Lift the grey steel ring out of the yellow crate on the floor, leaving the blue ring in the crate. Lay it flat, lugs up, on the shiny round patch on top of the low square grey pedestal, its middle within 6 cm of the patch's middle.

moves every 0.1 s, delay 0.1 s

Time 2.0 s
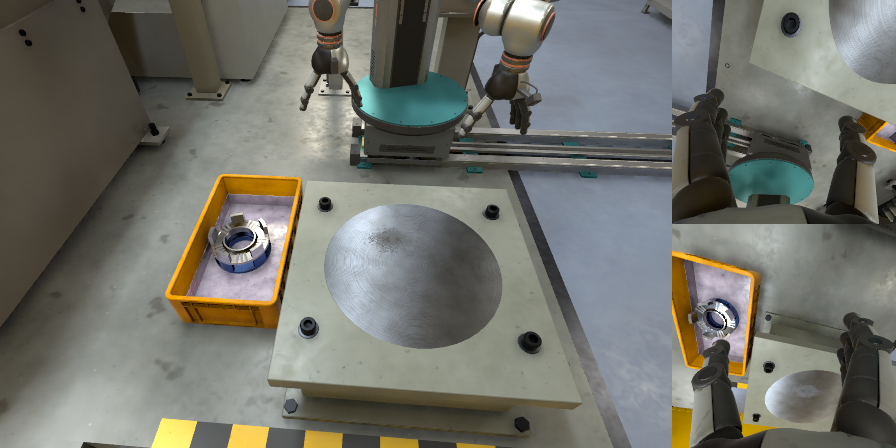C547 R491621476500600500597500525126t500425645i523574647m500574647r477574647e425532520 L589620442500600500403500476126t500576645i523426647m500426647r477426647e626564519

hold
hold
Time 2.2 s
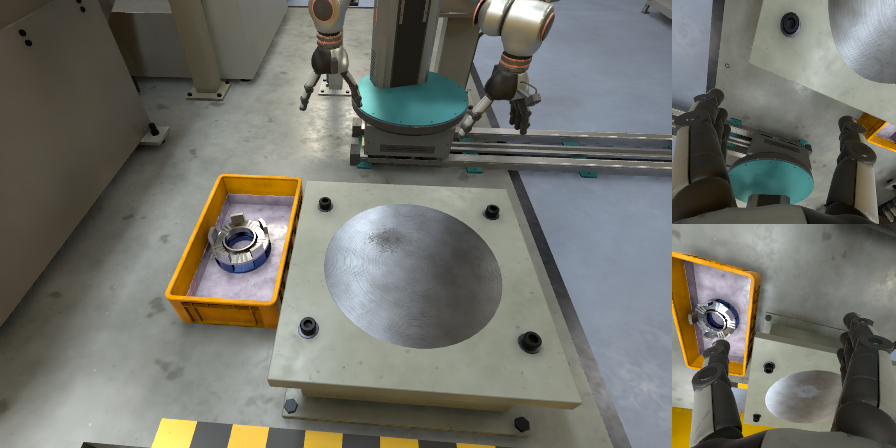C547 R491621477500600500597500524126t500425645i523574647m500574647r477574647e425532521 L589620442500600500403500476126t500576645i523426647m500426647r477426647e626564518

R485497489500495500500t500504500i500496500m500496500r500496500 L500487500497500502500
R470493478500490500500t500509500i500491500m500491500r500491500 L500473501493500504500
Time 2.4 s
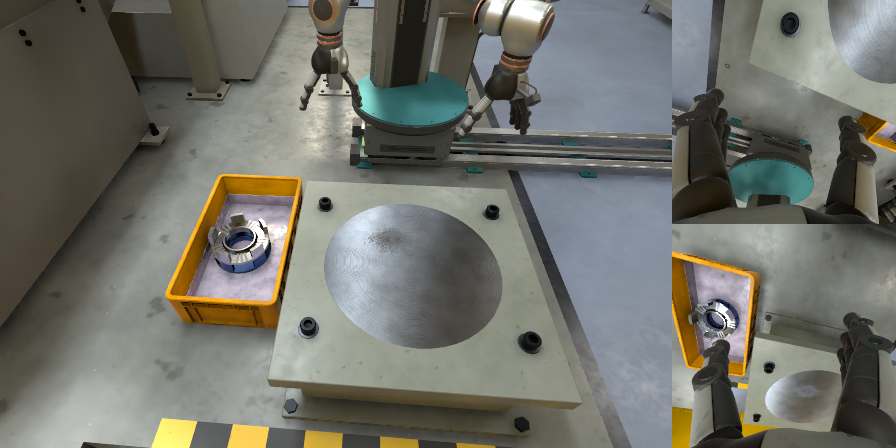C547 R491621477500600500597500524126t500425645i523574647m500574647r477574647e425532521 L589620442500600500403500476126t500576645i523426647m500426647r477426647e626564518

R461491472501488499500t500511500i500488500m500488500r500488500 L501469501491500504500
R458491469501487499500t500510499i500489499m500489499r500489499 L501470501492500504500
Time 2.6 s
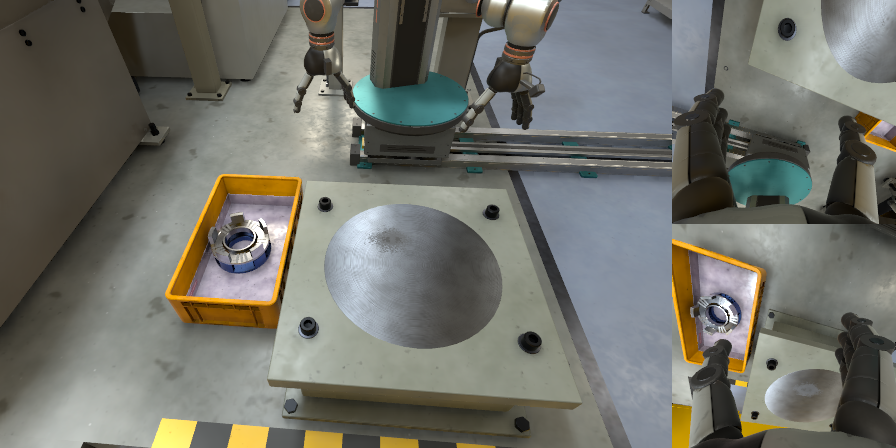C547 R485620472500600500595500531124t500428646i523569647m500569647r477569647e423526518 L589615442497600495403496476126t500576645i523426647m500426647r477426647e628566521

R457491468500486500500t500508499i500489499m500489499r500489499 L500469500492500504500e510505507
R457490469500486500500t500507500i500489500m500489500r500489500 L500469501492500504500e510504506
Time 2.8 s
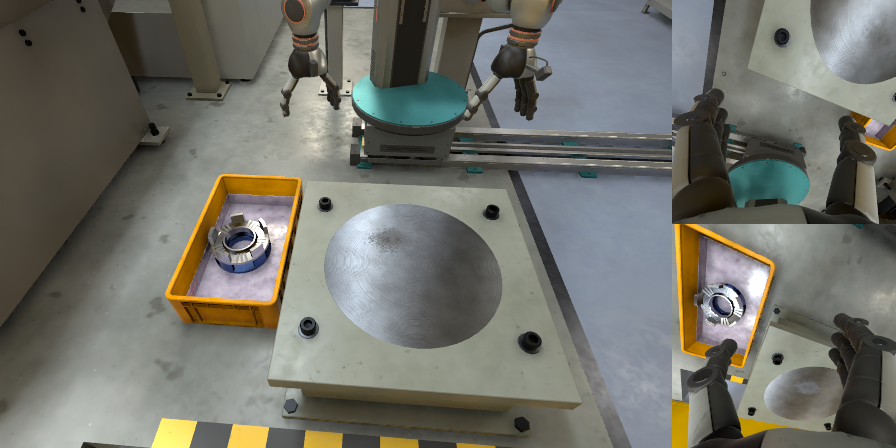C547 R476618465501600501591499541109t500435645i523562647m500562647r477562647e420519516 L589608442494599488403492476126t500576645i523426647m500426647r477426647e629567523

R457490469500486500500t500506500i500488500m500488500r500488500 L501469501492500504500
R456490468500486500500t500507500i500494500m500494500r500494500 L501469501492500504500
